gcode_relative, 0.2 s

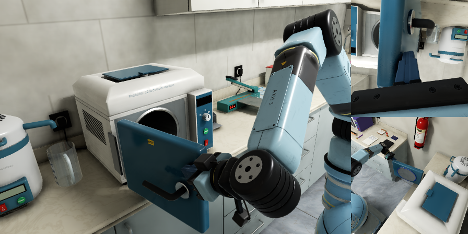R 291 729 231, 92 -5 -39, -6 96 -27, 0. Camera -88 1032 567, 75 -55 -37, -61 -79 -8

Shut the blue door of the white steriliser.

G91 G1 X11.3 Y-43.3 Z-0.3 A-6.4 B-1.1 C1.7 S0.2
